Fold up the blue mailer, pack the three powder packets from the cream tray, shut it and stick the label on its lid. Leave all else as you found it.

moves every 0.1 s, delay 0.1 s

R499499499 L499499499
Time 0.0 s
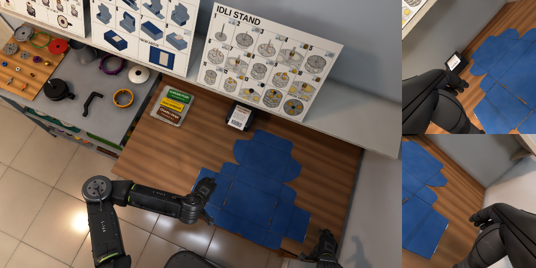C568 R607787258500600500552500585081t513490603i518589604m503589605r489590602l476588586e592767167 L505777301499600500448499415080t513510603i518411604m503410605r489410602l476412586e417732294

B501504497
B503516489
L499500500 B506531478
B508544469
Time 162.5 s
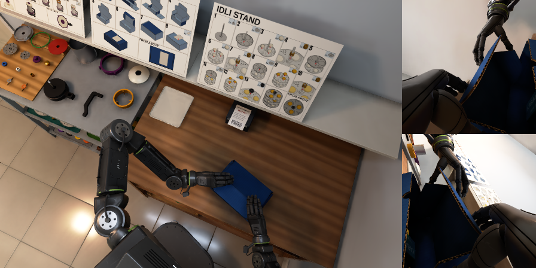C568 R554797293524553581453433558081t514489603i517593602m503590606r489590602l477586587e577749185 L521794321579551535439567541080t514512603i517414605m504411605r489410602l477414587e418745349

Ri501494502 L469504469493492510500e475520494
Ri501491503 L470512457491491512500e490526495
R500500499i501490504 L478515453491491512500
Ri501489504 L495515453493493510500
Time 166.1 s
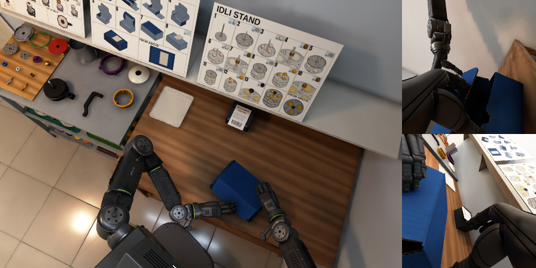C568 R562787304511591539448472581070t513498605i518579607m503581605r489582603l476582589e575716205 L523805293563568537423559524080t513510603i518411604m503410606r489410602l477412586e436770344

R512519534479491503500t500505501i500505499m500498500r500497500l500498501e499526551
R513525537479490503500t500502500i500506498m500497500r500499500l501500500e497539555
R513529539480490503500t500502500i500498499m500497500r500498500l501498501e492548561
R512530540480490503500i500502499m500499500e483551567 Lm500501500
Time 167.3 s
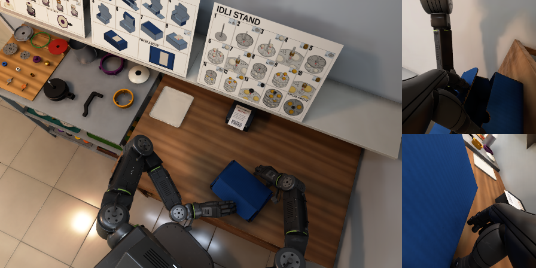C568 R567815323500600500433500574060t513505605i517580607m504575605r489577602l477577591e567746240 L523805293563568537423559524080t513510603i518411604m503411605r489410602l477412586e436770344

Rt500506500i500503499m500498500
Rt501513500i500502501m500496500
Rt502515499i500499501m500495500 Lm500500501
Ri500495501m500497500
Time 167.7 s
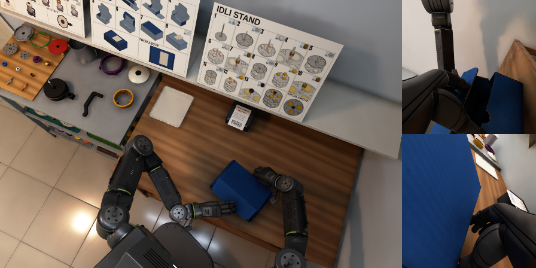C568 R566815323500600499433500574050t512514605i517581607m504572605r489577602l477577591e567746240 L523805293563568537423559524080t513510603i518411604m503411605r489410602l477412586e436770344

Rt501487499i500496499m500503500 L499501500
Rt501481499 L501506502
Rt501479499 L504512505m500500499
Rt502486499i500499499 L508515508
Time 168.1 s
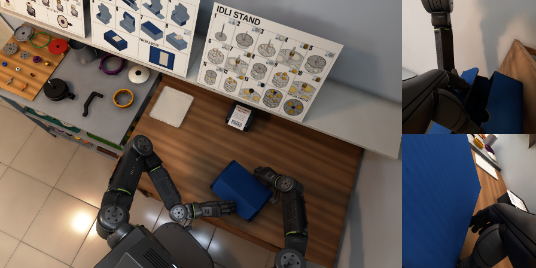C568 R566815323500600500433500574061t512502604i517577606m504575605r489577602l477577591e567746240 L524807294563568537423559524080t513510603i518411604m503410606r489410602l477412586e436770343

L509514510
L507509508
Rt502499500
Rt502502500 Lr500501501
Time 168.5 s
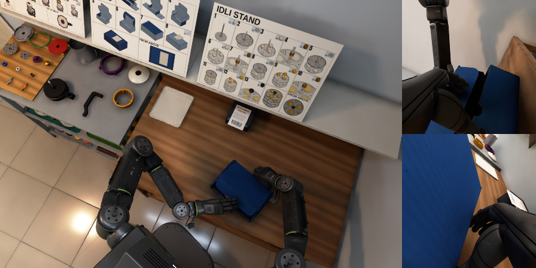C568 R566815323500600500433500574068t512495603i517575605m504575605r489577602l477577591e567746240 L526810296564567537423559524080t513510603i518411604m503410605r489409601l477412586e436771343

Rt502504500 Lr500502501
Rt503505501 L501500500
Rt503505501
Rt503505501 L500502498498500503500r500503501
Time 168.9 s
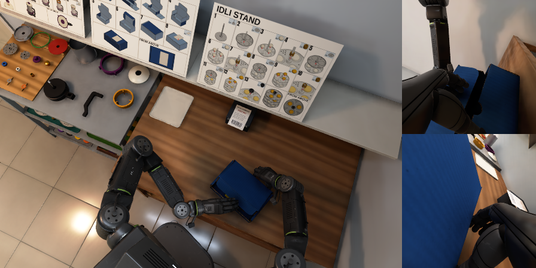C568 R566815323500600499433500574064t512498604i517575605m504575605r489577602l477577591e567746240 L526810296564567537423559524080t513510603i518411604m503410605r489409602l477412586e436771343

Rt503505501 L497505497496500506500
Rt503505500 L495508495494499510500
L494510495493499512500r500503502
Rt503504500 L495511495492498513500
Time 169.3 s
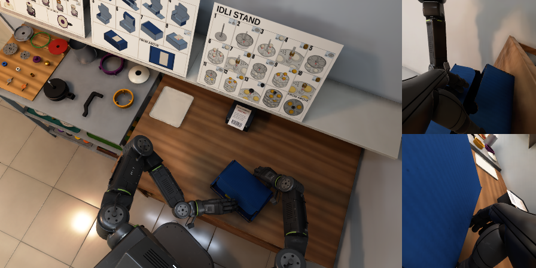C568 R566815323500600499433500574060t512502604i517575605m504575605r489577602l477577591e567746240 L525813295558574534419554521080t513510603i518411604m503410605r490409602l477412586e436770343

L495511495492498514500
L496508496493498512500r499503501
hold
Rt502502501 Lr499501499
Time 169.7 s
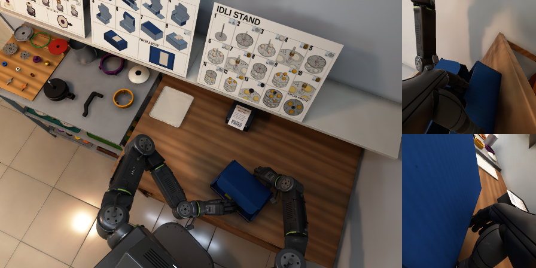C568 R566815323500600499433500574059t513504604i517575605m504575605r489577602l477577591e567746240 L523816294547583529412545515080t513510603i518410604m503410605r489412603l477411585e438768344

Lr500498499
hold
Rt501501501 Ll499501501
R499497499
R498488498500502500500t501500500
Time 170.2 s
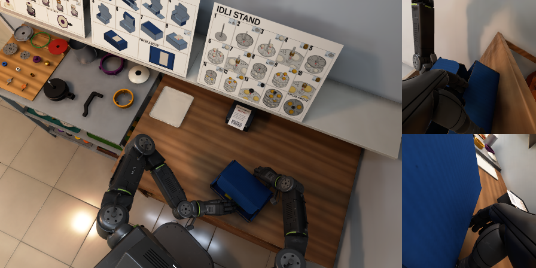C568 R566815323500600499433500574059t513504605i517575605m504575605r489577602l477577591e567746240 L523816294547584529411544515080t513510603i518410604m503410605r489410603l477411585e438768344

R497478497500503500500 Li500502500l499502501
R491472493500505500500
R485472489500505500500t502499500 Li499503501
R478474485e509472483 Li499505502
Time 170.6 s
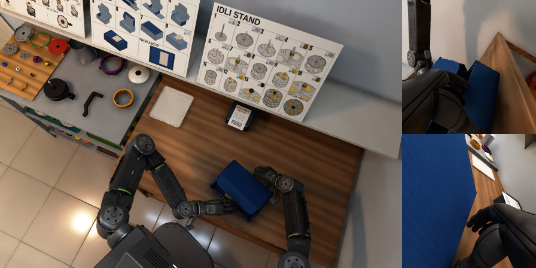C568 R564808321500600499436501577058t512504605i517575605m504575605r489577602l477577591e570740236 L523816294547584529412544515080t513510603i518411603m503410605r489410603l477412586e438768344

R475476482t502499500e507470483 L499501499i499507502
R473477481t500499500 L497499497i499508502
R473477481 L494498494i500507502
R473477481 L491497491500500500500i500507502
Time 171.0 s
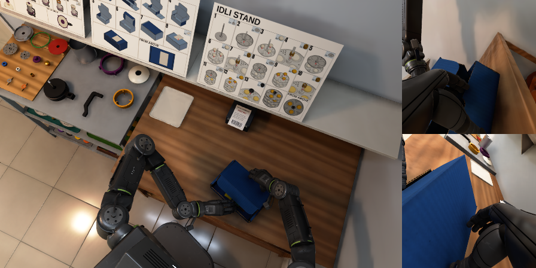C568 R556800316500600500437500578060t511503605i517575605m504575605r489577602l477577591e572730230 L522816293547584529411544515080t513510603i517417605m503410605r489410603l476412586e438768344

R474477482 L489496488501501499500i500501500
R474478482t503500500 L488496488502502496500i500494498
R476481484 L485497490503505494500t500499501i500493499m500502501r500501500
R482487488t501500500 L480495495505509491500i501494499
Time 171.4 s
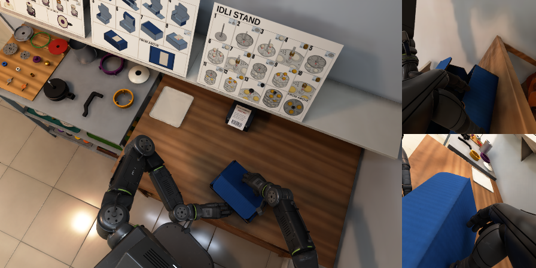C568 R548793310500600500437500578060t512503605i517575605m504575605r489577602l477577591e573722225 L519814290550582529413547518080t513510603i517415605m503411605r489410603l476413586e437770343

L474491504506513489500t500497501i501500500m500503500r500503500l501501501
L469481519506514488500t500495501i500504501m500501500
L467473534506512488500t500498501m500502500
L468466547505510489500t499497501m500501500r500504500l500503502
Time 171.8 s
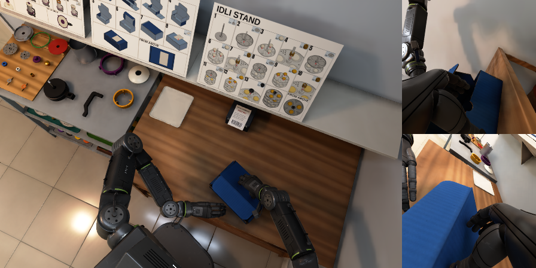C568 R546792309500600499437500578060t512502605i517575605m504575605r489577602l477577591e573721224 L511809294563573526423555532078t513506605i518416606m503413605r489413603l477414587e420764346

Rt501501499 L472466554504509490500t500493501i500504500m500502500
L482467558503507493500t500499500i500501500m500502500r500501500
L493471561503504495500t500498500m500501500r500501500
L505475562502501499500t500493501i500503501m500503500
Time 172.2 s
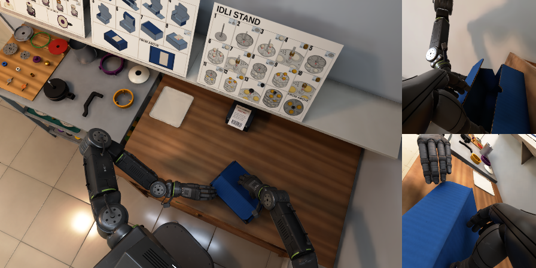C568 R545792309500600499437500578059t513503604i517575605m504575605r489577602l477577591e573721224 L504798312572565523432561541073t513503605i517418606m503415605r489416603l477416588e396752342

L513479561500500502500t500502500i500499500m500501500
Rt501500501 L520484555499500506500t500503499m500501500
L524488547498501511500i500497499
L528492536497502516500
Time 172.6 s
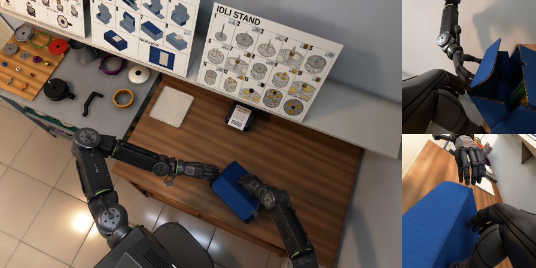C568 R545792309500600499437501578059t513503604i517575605m504575605r489577602l477577591e573721224 L509793331569569522429557541073t513503605i518417606m503417605r489417603l477416588e395747342

L531493529496504520500
L533495525495505522500
L534496524496505524500
L537499520496505524500e565461509
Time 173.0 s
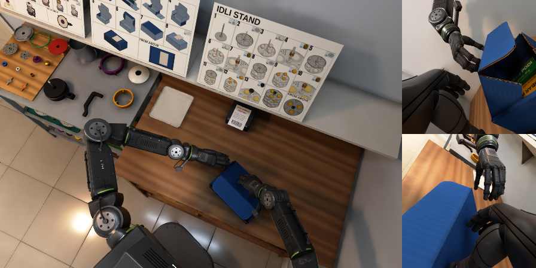C568 R545792309500600499437501578059t513503605i517575605m504575605r489577602l477577591e573720224 L519792340552584514420542543075t513504604i517417605m503417605r489417603l477416588e411735348

L542501514497506524500t500498500i500503500m500503500r500502500l500502501e569475505
Re499499501 L550505505497507524500t500494501i500503501m500501500e575493502
Rt500499500 L558509496497508523500t500497500i500502500m500502500
L565511487498509522500r500503500l500503501
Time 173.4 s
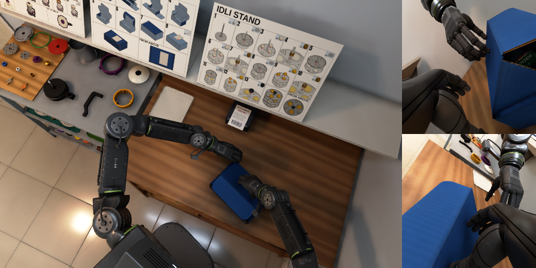C568 R545792309500600499437501578059t513503605i517575605m504575605r489577602l477577591e572720224 L534794343528596507415522548069t513501605i517419606m503418605r489418603l477418589e434729349

L570513481498510521500t500495501i500503500m500502500r500505500l500504502
L573513477498511520500t500498500i500501500m500502500r500501500l500501501
L569513477498510518500t500497500i500504500m500505500r500503500l500502501
L547509481498507512500i500501500m500501500
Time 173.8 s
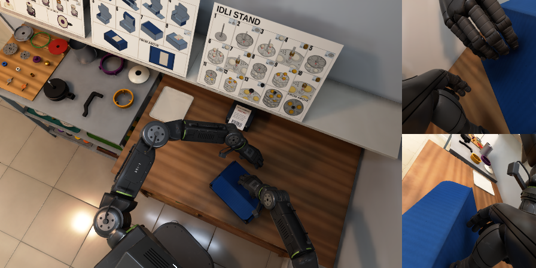C568 R546792309500600499437501578060t512503605i517575605m504575605r489577602l477577591e572720224 L556799338505600502418503558064t513498605i517422606m503421605r489422603l477422590e466735340

L524505488t500492500i500504500m500502500e538519476
Lt499500500i500499500e513510490
Lt500495500i500503500m500503500
Rt501500500 Lt500503500i500501500m500502500
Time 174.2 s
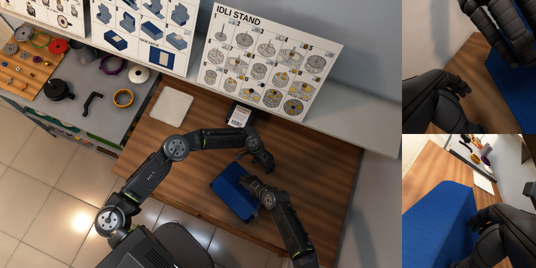C568 R546792309500600499437500578060t512503605i517575605m504575605r489577602l477577591e572720224 L562800335500600501420499560058t513494605i517424606m503423605r489424602l477422591e475739334

Li500501500
hold
R499499499499501500500 L499501497500501501500
R497498499493503498500 L500505491498502503500
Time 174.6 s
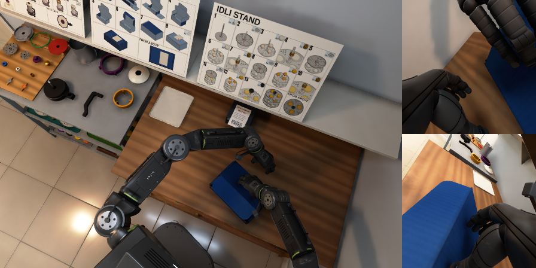C568 R546792309500600499437501578060t512503605i517575605m504575605r489577602l477577591e572720224 L562800335500600501420499560059t513496605i517425606m503424605r489424602l477422591e475739334

R496496500487505495500t501498500i500502500m500503500r500502500l500502499 L501509485495504505500
R495495500482507493500 L503512480493505506500
R495495500480509493500t500498500i501502500m500502500e482486527 L503513478493506506500
R495496498481512494500i501502500e486492522 L501515481494505505500
